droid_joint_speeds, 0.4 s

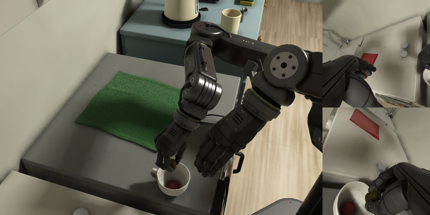R joints 95 60 -84 121 69 -73 51, 506 -190 956, 0 0 -100, 98 22 0, 13, tips 13 25 104, 20 50 105, 5 51 105, -8 34 48, -18 34 43. L joints 147 5 -114 92 -70 68 -101, 470 -65 1119, 0 0 -100, -100 0 0, 81, tips 13 10 103, 18 -89 104, 3 -90 105, -11 -90 102, -24 -88 86. Torso joints 615. Camera 733 207 1586, -32 -65 -69, -89 45 0

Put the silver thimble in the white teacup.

[-0.01, 0.00, 0.00, 0.01, -0.01, 0.00, 0.00, 1.00, 0.000, 0.000, 0.000, 0.000, 0.000, 0.000, 0.000, 0.000, 0.000, -0.002, 0.004, -0.004, -0.001, 0.002, 0.000, 0.00, 0.00, 0.00, 0.00, 0.00, 0.00, 0.00, 0.00, 0.000, 0.000, 0.000, 0.000, 0.000, 0.000, 0.000, 0.000, 0.000, 0.000, 0.000, 0.000, 0.000, 0.000, 0.000, 0.000]
